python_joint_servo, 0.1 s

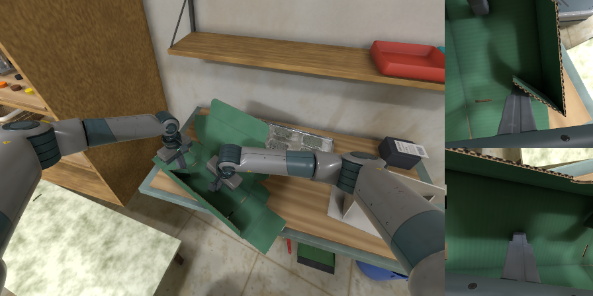R joints 61 20 -88 100 -130 75 -57, 580 18 848, 23 17 -96, 61 74 28, 0. L joints 75 31 -99 83 84 -69 -76, 645 163 862, -3 -10 -99, -77 64 -4, 0. Torso joints 812. Base. Head 0 46. Camera 135 0 1538, 69 0 -72, 0 -100 0
right.servo_j([1.071, 0.341, -1.538, 1.747, -2.272, 1.317, -1.000])
right.gripper.move(0.000)
left.servo_j([1.317, 0.540, -1.720, 1.457, 1.464, -1.210, -1.334])
left.gripper.move(0.000)
torso.move(0.812)
base.move(0.000, 0.000, 0.000)
head.move(-0.002, 0.802)

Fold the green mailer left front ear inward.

right.servo_j([1.063, 0.337, -1.545, 1.734, -2.276, 1.309, -1.004])
left.servo_j([1.317, 0.542, -1.720, 1.472, 1.463, -1.211, -1.322])
torso.move(0.811)
